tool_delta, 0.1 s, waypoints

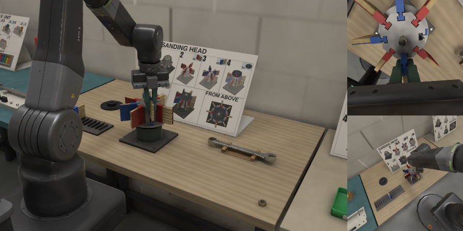R -70 458 1052, 0 100 0, 97 0 23, 11. Base. Camera 603, 0 42 91, 100 -1 0

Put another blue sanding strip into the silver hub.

R499500503500500500489 B501500500
